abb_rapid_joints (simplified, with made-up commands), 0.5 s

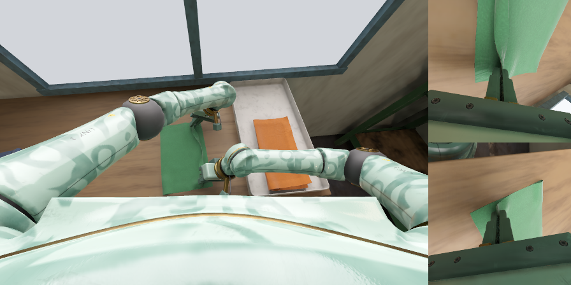R joints 42 27 -90 112 62 -61 -89, 243 43 804, -9 56 -82, -13 81 57, 3. L joints 66 -11 -96 35 94 -119 -77, 487 90 803, -5 58 -82, -12 81 58, 3. Torso joints 370. Base. Head 0 64. Camera 117 0 1385, 44 0 -90, 0 -100 0
T_ROB_R: MoveAbsJ [42.2,27.4,-89.7,112.4,62.1,-61.1,-89.3], v10, fine, tool0;
T_ROB_R: g_MoveTo 2.6;
T_ROB_L: MoveAbsJ [65.6,-10.7,-96.3,35.1,93.9,-118.9,-77.4], v10, fine, tool0;
T_ROB_L: g_MoveTo 2.6;
Set_torso [370.3];
Set_base [0.0,0.0,0.0];
Set_head [-0.1,64.1];

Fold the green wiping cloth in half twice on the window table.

T_ROB_R: MoveAbsJ [42.8,27.2,-89.9,113.1,62.6,-62.8,-87.8], v10, fine, tool0;
T_ROB_R: g_MoveTo 17.3;
T_ROB_L: MoveAbsJ [65.9,-9.1,-96.0,38.5,94.2,-119.2,-75.7], v30, fine, tool0;
T_ROB_L: g_MoveTo 19.4;
Set_base [0.0,-0.1,0.0];
